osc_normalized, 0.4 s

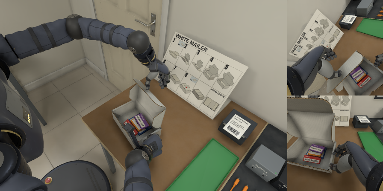R 451 -182 883, 0 58 -82, 99 -9 -7, 30, tips 15 24 124, 22 69 125, 4 69 125, -13 70 122, -28 72 109. L 577 -69 1042, -18 5 -98, -96 23 18, 50, tips 15 -14 125, 21 -79 125, 4 -80 125, -12 -80 122, -27 -82 109. Base. Camera 245 -478 1569, 37 55 -75, 84 -55 1

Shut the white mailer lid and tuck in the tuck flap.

[0.000, 0.000, 0.000, 0.000, 0.000, 0.000, 0.34, 0.000, 0.000, 0.000, -0.007, -0.002, 0.006, 0.000, 0.000, 0.000, 0.000, 0.000, 0.000, 0.000, 0.000, 0.000, -0.158, 0.004, -0.152, 0.020, 0.106, -0.004, 0.08, 0.000, -0.004, -0.003, 0.000, 0.023, 0.000, 0.000, 0.013, 0.000, 0.000, 0.013, 0.000, 0.000, 0.007, 0.000, 0.000, 0.000, 0.000]
